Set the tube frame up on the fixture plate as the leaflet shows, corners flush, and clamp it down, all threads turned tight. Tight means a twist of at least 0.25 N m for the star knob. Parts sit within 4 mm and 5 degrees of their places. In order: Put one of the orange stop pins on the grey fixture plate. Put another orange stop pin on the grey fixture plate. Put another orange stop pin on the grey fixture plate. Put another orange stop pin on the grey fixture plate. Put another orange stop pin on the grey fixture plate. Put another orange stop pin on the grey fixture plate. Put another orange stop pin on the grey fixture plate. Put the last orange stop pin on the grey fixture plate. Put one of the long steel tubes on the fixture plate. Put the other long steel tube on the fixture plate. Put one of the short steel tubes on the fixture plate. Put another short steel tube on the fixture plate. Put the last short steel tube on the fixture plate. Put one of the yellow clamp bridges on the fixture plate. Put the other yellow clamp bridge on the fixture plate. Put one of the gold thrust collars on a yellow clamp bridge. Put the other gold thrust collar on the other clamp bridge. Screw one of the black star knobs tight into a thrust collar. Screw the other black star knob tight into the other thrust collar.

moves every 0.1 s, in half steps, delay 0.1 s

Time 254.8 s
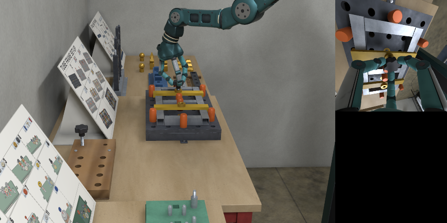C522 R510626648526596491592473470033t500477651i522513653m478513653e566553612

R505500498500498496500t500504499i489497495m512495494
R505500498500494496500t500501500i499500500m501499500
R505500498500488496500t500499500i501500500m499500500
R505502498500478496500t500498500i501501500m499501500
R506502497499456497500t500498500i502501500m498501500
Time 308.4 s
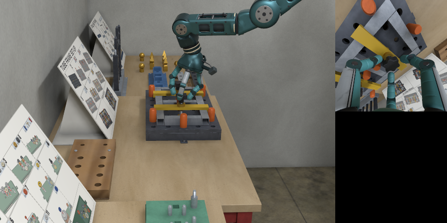C522 R513626611473595487414470458049t500467652i528516652m472516653e576552595

R497500501500380500500
R497500501502380501500
R497500501502380501500
R497500498502380501500
R497500498500380500500
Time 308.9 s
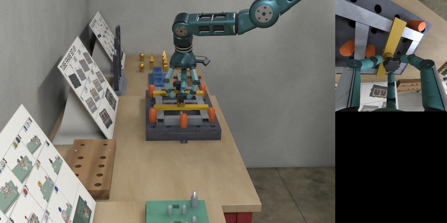C522 R513626611499595470496470405049t500467652i528516652m472516653e576552595

R497500498500378500500
R497500498502380501500
R497500498502384501500
R498500499500424500500
R500500500500468500500
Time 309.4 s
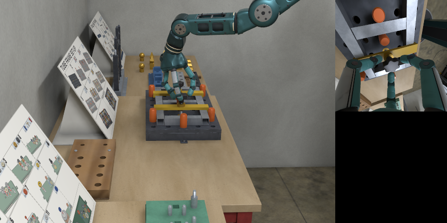C522 R513626611525596484581471449049t500467652i528516652m472516653e575551595

R502500501
hold
hold
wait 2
R503500499
hold
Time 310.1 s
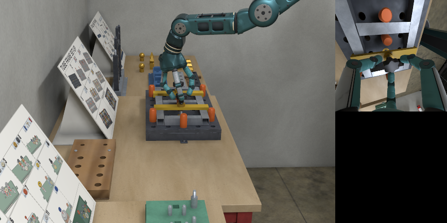C522 R513626611526596486584471454049t500467652i528516652m472516653e575551595

hold
hold
R500500500500506500500t500505500i496498500m505497500
R500500500500512500500t500510500i492495500m510494500
R500500500500522500500t500508500i493496500m507496499
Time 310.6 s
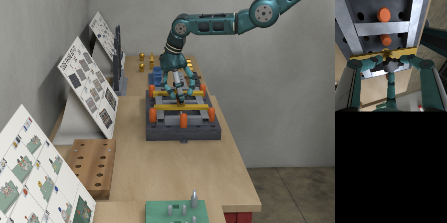C522 R513626611526596485582470451044t500470652i527515652m474515653e575551595

R502500501500536500500t500503499i496498499m505497498
R503500502500568500500t500507496i492495496m510494494
R505500503500598500500i491495495
R505500503500616500500t500507497
R505498503500620500500t500510497i491495497m511493496
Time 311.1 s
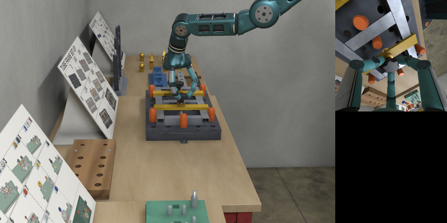C522 R513627611513596474543470415035t500473652i522513651m478513652e576552595

R506498501500620500500t500511496i490494496m513492495
R504498500500620500500t500512496i488493495m514491494
R504498500500620500500t500513495i486492494m516490492
R504498497498620499500m516490493
R504498497498620499500m516490493
